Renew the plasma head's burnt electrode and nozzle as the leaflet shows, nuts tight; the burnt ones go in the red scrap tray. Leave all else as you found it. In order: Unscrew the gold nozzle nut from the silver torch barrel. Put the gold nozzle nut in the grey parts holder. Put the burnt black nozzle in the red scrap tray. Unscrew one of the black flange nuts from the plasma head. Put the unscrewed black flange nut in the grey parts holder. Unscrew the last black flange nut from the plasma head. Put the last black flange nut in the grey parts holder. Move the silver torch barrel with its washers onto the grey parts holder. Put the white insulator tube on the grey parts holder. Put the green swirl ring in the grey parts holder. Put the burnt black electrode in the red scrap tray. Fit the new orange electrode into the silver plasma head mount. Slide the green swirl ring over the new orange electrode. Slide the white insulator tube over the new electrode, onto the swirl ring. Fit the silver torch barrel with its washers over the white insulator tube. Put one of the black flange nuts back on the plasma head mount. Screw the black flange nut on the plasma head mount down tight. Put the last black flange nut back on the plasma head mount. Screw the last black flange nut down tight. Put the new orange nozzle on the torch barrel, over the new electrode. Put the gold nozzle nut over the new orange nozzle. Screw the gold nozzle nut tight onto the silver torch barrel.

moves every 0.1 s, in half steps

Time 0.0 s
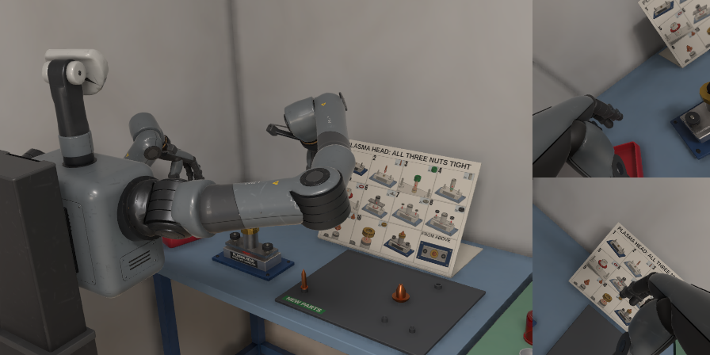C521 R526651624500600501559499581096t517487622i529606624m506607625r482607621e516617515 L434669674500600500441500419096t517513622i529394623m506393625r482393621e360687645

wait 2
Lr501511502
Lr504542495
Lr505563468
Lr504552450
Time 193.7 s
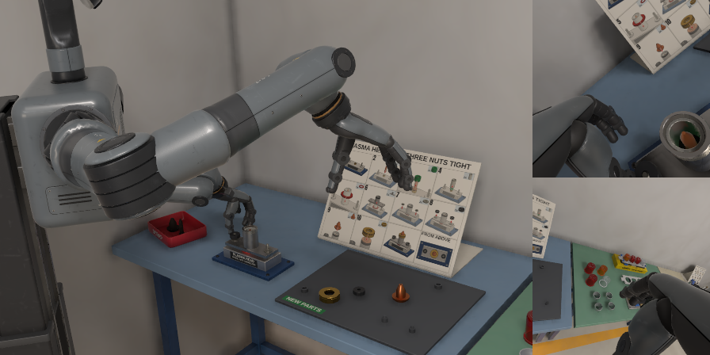C521 R536607510501600500599499516096t517487622i529606623m506607625r482607621e453573439 L470701675500600501434500424045t512485623i526424625m506424624r487460567e365644640

L529500477t507493500
R503502494 L520502468t508499501
R501500494 L504502468t506504501
L492502471t503506501
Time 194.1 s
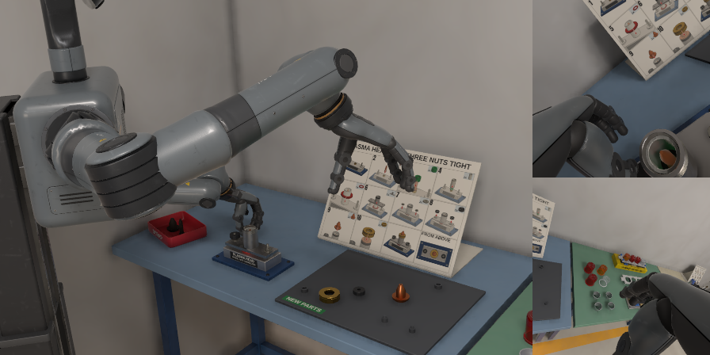C521 R536607509501600500599499516096t517487622i529606623m506607625r482607621e453573439 L475701669500600501434501425036t520476623i526424625m506424624r487460567e369646638

R498498502 L480500479t500506500e483494494
L475502489t498507500e476488495
L474502499t497506500
R500500502 L471502508t495507501
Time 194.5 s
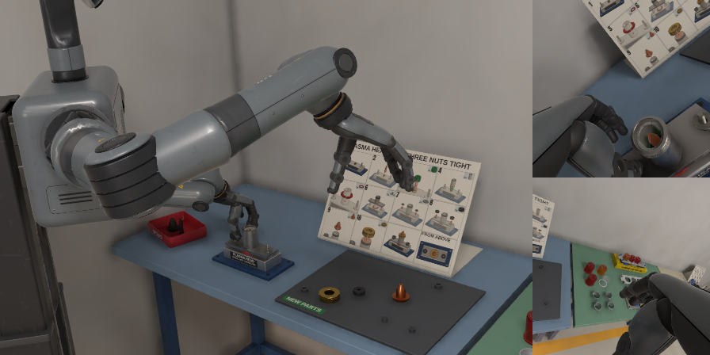C521 R536607509501600500599499516096t517487622i529606623m506607625r482607621e453573439 L471701666501600500434501425040t524480623i526424625m506424624r487460567e365644637

R498500502 L471502519t493506500
L478500528t492501500
L492500531t492497499
L506500531t494494500
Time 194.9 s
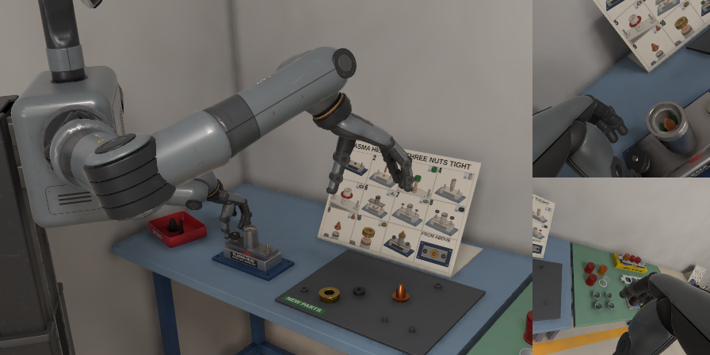C521 R536607509501600501599499516096t517487622i529606623m506607625r482607621e453573439 L467701670500600500435501424049t516489624i526424625m506424624r487460567e362642637

R502500500 L519500523t497493500
L525500511t500494500
L526500501t503494500
L527500491t504496500
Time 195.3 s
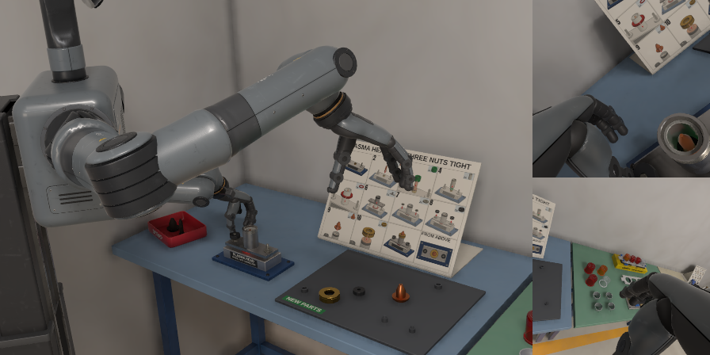C521 R536607510501600500599499516096t517487622i529606623m506607625r482607621e453573439 L471701674500600501435500424043t511483623i526424625m506424624r487460567e366644640

R498500498 L525498481t506497500
L520500472t508500500
R502502496 L508500467t508505501
L494502467t506508501
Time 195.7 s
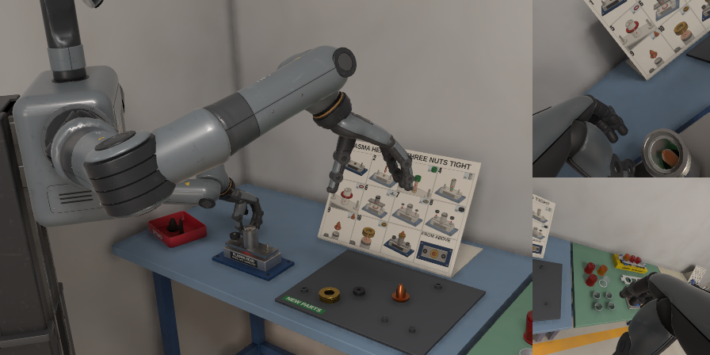C521 R536607510501600500599499516096t517487622i529606623m506607625r482607621e453573439 L475701670500600501434501425034t517474622i526424625m506424624r487460567e369646638

L481502475t503510501
R498498502 L471502486t500511501e474490495
L466502496t498508501
L467502504t496506501
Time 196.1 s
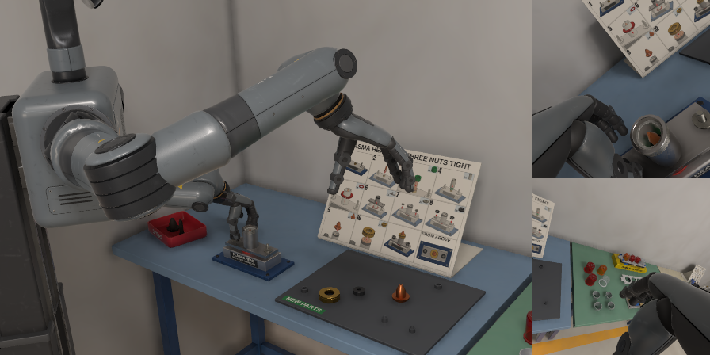C521 R536607509501600500599499516096t517487622i529606623m506607625r482607621e453573439 L471701666501600500434501425044t522484624i526424625m506424624r487460567e364644637

R500500504 L469502518t495504500
L478500530t495500500
R500500500 L494500532t496498500
L506500531t498496500
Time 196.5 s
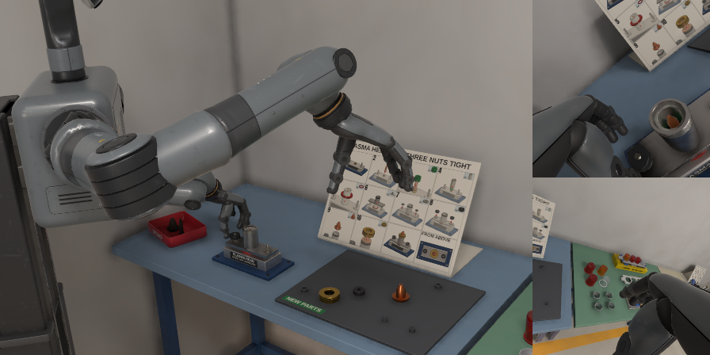C521 R536607510501600500599499516096t517487622i529606623m506607625r482607621e453573439 L466701671500600500435501424047t516487624i526424625m506424624r487460567e361642638

L519500527t500496500
L530498518t501496499
L534500502
L536498488500498500500t502498500
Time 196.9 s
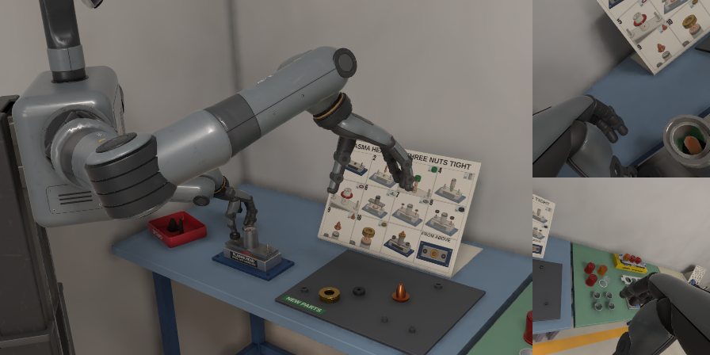C521 R536607510501600500599499516096t517487622i529606623m506607625r482607621e453573439 L471701675500600500435501424042t515482623i526424625m506424624r487460567e366643640

L525500479500486500500t503500500
R498500498 L516500470500476500500
R499500496 L498500466500472500500t502503501e514520466
L482500469500468500500t501504501e502514464
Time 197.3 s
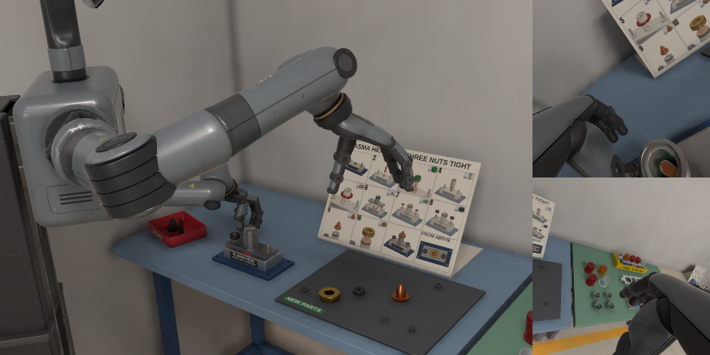C521 R536607509501600500599499516096t517487622i529606623m506607625r482607621e453573439 L475701670500600500446500416040t518480623i526424625m506424624r487460567e372648635

L470500480500468500500t500503501
L463502487500470500500t498504500
L460502499500470500500
R500498502 L461502507500470502500t497502500
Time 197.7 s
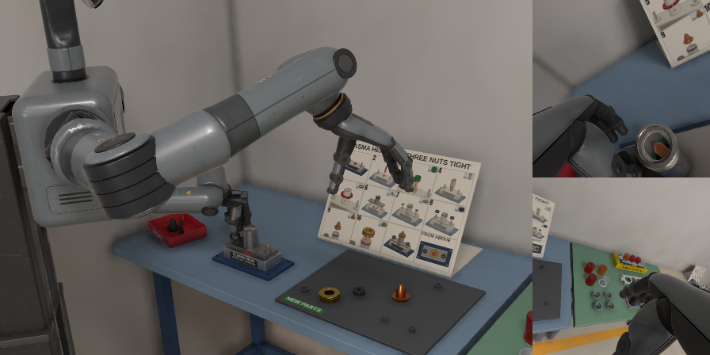C521 R536607509501600500599499516096t517487622i529606623m506607625r482607621e453573439 L468701667501600500468500405044t520485624i526424625m506424624r487460567e370650627

L480502496500470502500
R500500502 L501502480500472500500t497498500
L508502481502484500500t499498500
Lt500498500
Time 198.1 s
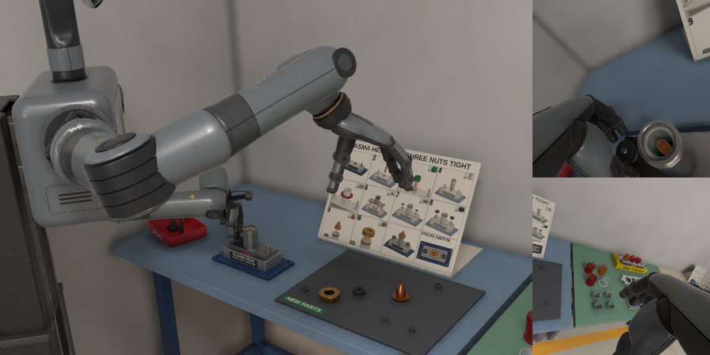C521 R536607510501600500599499516096t517487622i529606623m506607625r482607621e453573439 L466702664500600500486501401044t516484624i526424625m506424624r487460567e373652621

hold
hold
Lt501496500i500503500m500502501
Lt500491500i499509500m500508501
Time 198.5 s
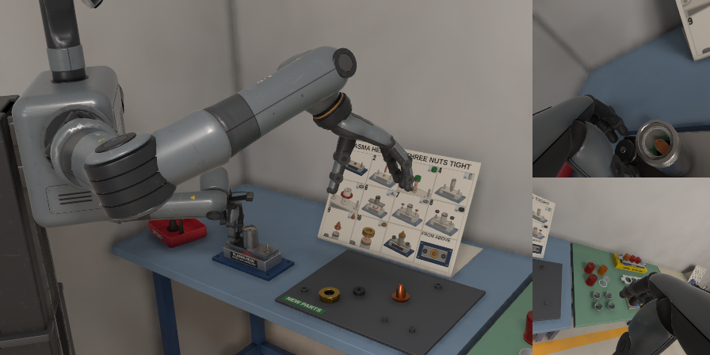C521 R536607510501600500599499516096t517487622i529606623m506607625r482607621e453573439 L466702664500600501486501401042t516483624i526424625m506424624r487460567e373652621

Lt500487500i499512500m500512500
Lt500488500i499512500m500513500
Lt501491498i500504499m500505498r500500499
Lt502479493i499508497m500508496r500500497
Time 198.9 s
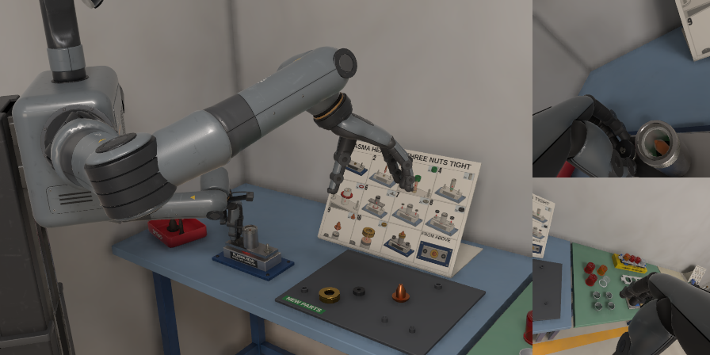C521 R536607509501600500599499516096t517487622i529606623m506607625r482607621e453573439 L466701664500600501486501401023t516474625i525435625m506435626r487460567e373652621

Lt504466485i499515494m500514492
Lt504465484i499517494m500516492r500500497
Lt505463484i498519493m500518492r500500497
Lr500500497
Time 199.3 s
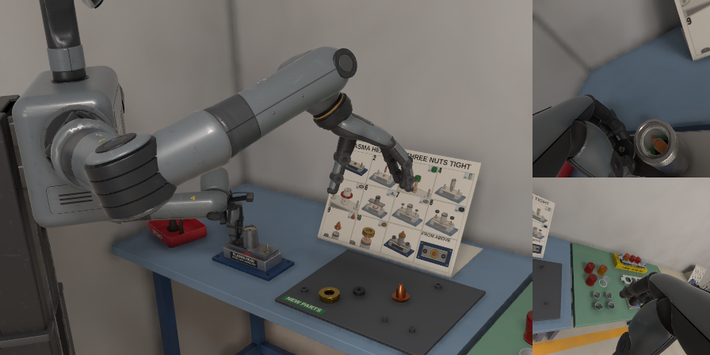C521 R536607509501600500599499516096t517487622i529606623m506607625r482607621e453573439 L466702664500600501486501401020t517471623i525435624m506435624r487460562e373652621

Lr500500497
Lr500500497
hold
Lr500499498
hold
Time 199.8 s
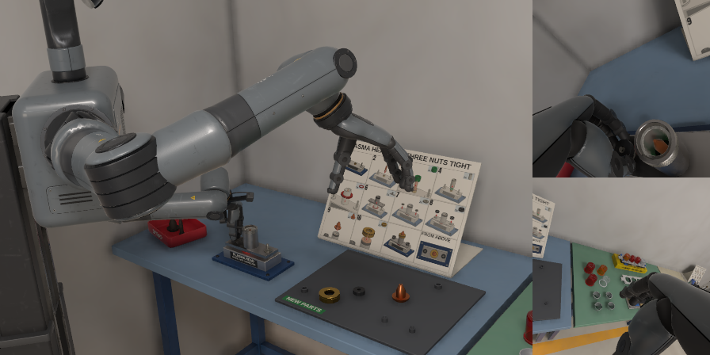C521 R536607509501600500599499516096t517487622i529606623m506607625r482607621e453573439 L466702664500600501486501401020t517471623i525436624m506435624r487459558e373652621

hold
Lr500499499
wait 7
L498498502500516500500
L498498502500538500500
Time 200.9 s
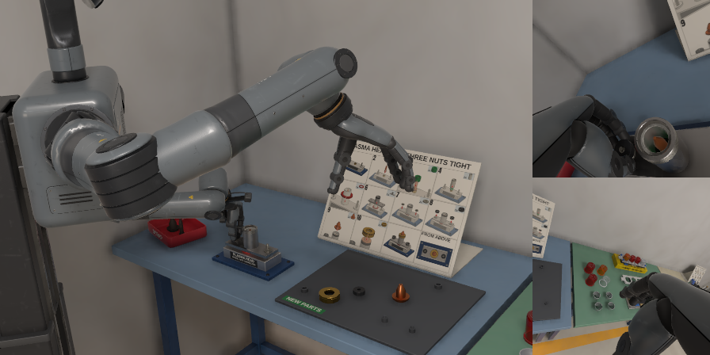C521 R536607509501600500599499516096t517487622i529606623m506607625r482607621e453573439 L466702664500600501477501403020t517471623i525436624m506435624r487458557e372652622

L498498504500564500500e442462559
L498498504500586500500
L498498504500596500500
L498498504498594500500e455414605
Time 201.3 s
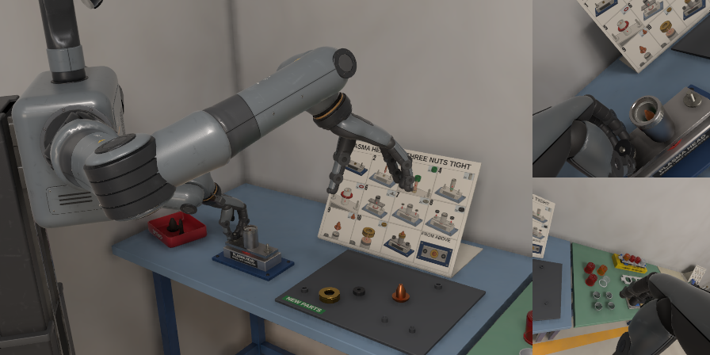C521 R536607509501600501599499516096t517487622i529606623m506607625r482607621e453573439 L466702664500600501424500435020t517471624i525436624m506435624r487458557e359641638

L498498504498574500500
L498498504500548500500
L498498502500524500500t503463483r500499499
L500498502500508500500
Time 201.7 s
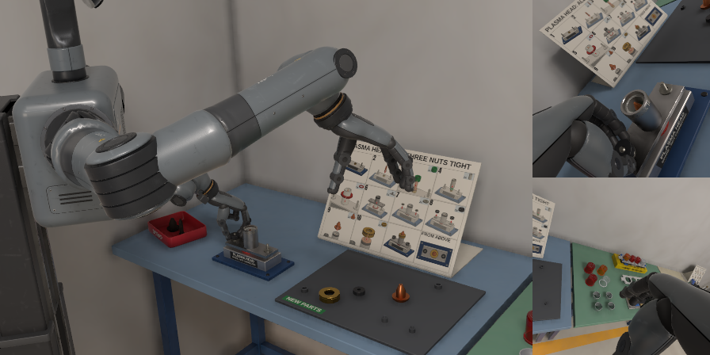C521 R536607509501600500599499516096t517487622i529606623m506607625r482607621e453573439 L466702664500600500408500461020t517471623i525436624m506435624r486457557e357629652

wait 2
Lt502472489i499514495m500513494
Lt501490498i500505499m500505499
Lt500501500i500499500m500499500
Lt500501500i500499500m500499500
Lt500501500i500498500m500498500
Lt500501500i500498500m500498500
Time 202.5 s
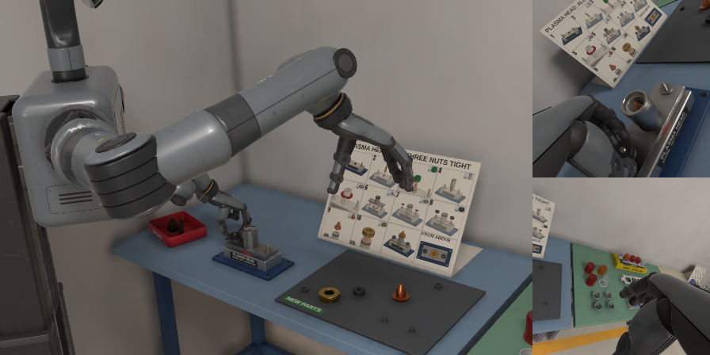C521 R536607509501600500599499516096t517487622i529606623m506607625r482607621e453573439 L466701665500600500408500461025t517474624i525433625m506433625r486457556e357629652

Lt500506500i501495500m500495500r500501502
Lt499511499i501489500m500491500r500501505
Lt500509499i501492500m500493500r500501505
Lt500504500i500496500r500501505
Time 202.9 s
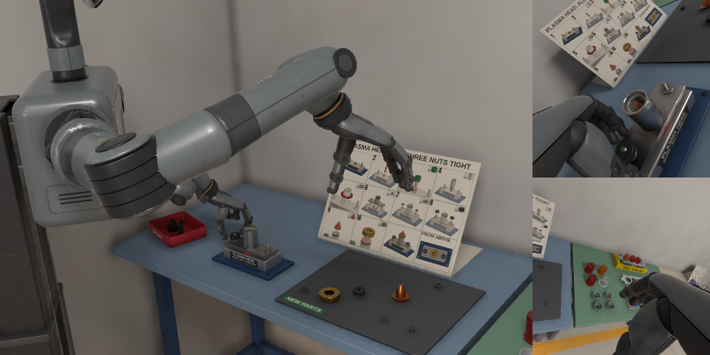C521 R536607510501600500599499516096t517487622i529606623m506607625r482607621e453573439 L466701665500600500408500461042t517483623i526424625m506425625r487458560e357629652

Lr500501505
Lt500499500r500501504
L498500500500494500500t500499500r500501503
L500500500500462500500t500499500
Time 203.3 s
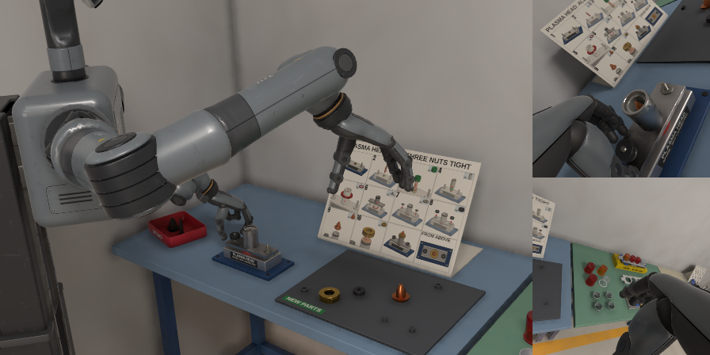C521 R536607510501600500599499516096t517487622i529606623m506607625r482607621e453573439 L466701665500600500409500460043t517483623i526424625m506424625r487460566e356629652

L500500500500428500500e514576407
L502500498502412500500
L502500496502408500500e553576402
L502500498502406500500
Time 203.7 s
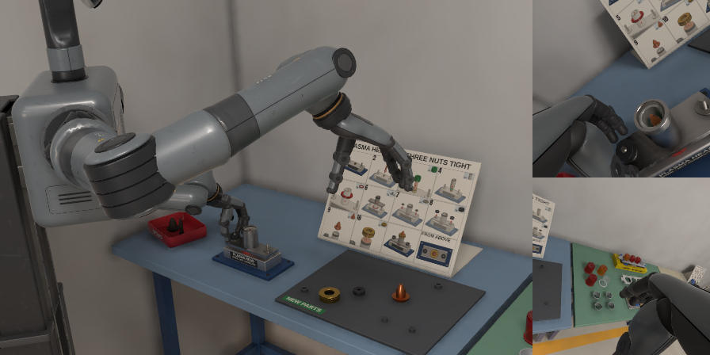C521 R536607509501600500599499516096t517487622i529606623m506607625r482607621e453573439 L466701664500600500448500415042t517483624i526424625m506424625r487460566e363646631

L502502500502414500500
L500502498500448500500
L500500498500480502500
hold
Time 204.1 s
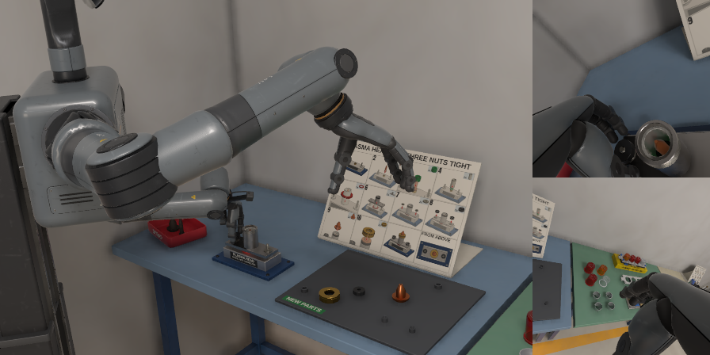C521 R536607509501600500599499516096t517487622i529606623m506607625r482607621e453573439 L466702664500600500487500401042t517483624i526424625m506424625r487460566e374653620

hold
Lt500497500i500503500m500503500
Lt500492500i499508500m500509500
Lt500488500i499512500m500512500
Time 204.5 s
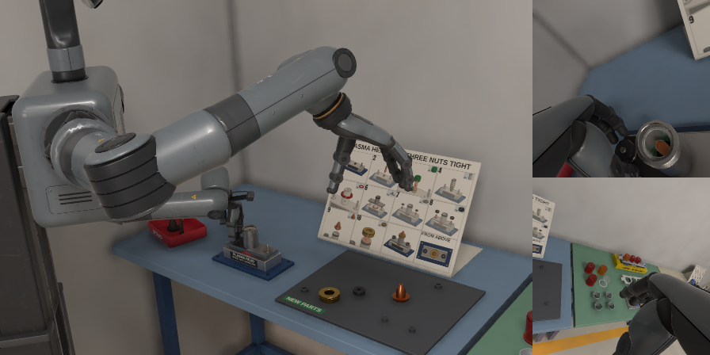C521 R536607509501600500599499516096t517487622i529606623m506607625r482607621e453573439 L466702664499600500487500401036t517480624i526427625m506428625r487460566e374653620

Lt500489500i499512500m500511500
Lt500496500i499505500m500505500
Lt501495498m500503498
Lt502480493i499510496m500509495r500500498
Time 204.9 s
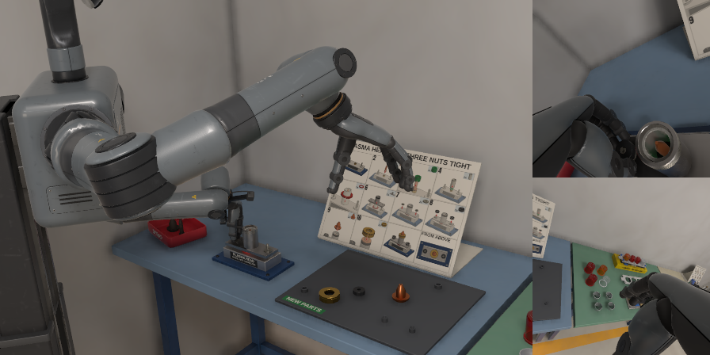C521 R536607510501600500599499516096t517487622i529606623m506607625r482607621e453573439 L466702664499600500487500401023t517474624i525434625m506436625r487460566e374653620

Lt504467486i499517493m500515492r500500497
Lt504464484i498519492m500516492
Lt504464485i498520493m500517493r500500497
Lt505465485r500500497
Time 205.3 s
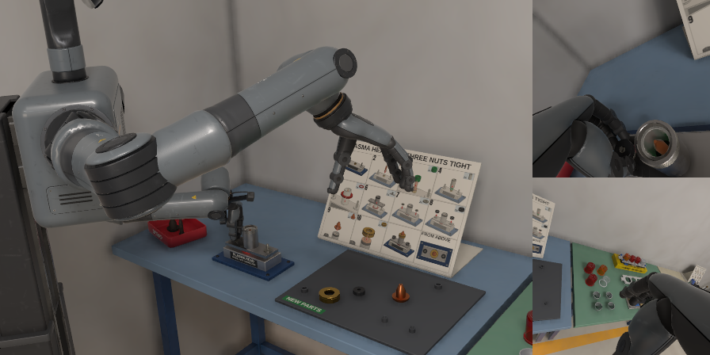C521 R536607509501600500599499516096t517487622i529606623m506607625r482607621e453573439 L466702664499600500487500401019t516471623i525435624m506436624r487460562e374653620

hold
Lm500517492r500500497
hold
hold
Lr500499498
